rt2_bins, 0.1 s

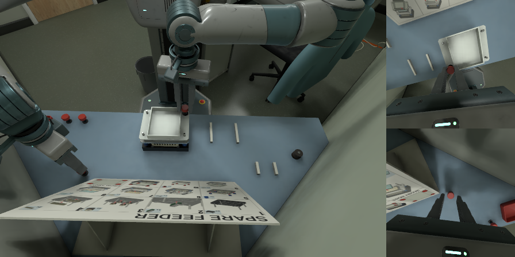R 707 -201 63, 0 0 -100, -50 -87 0, 39. L 526 101 113, 0 0 -100, -13 -99 0, 23. Base. Camera 921 121 578, -56 1 -83, -1 100 2

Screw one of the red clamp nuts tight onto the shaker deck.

0 128 128 128 128 128 128 177 128 128 128 128 128 86 254 128 128 128
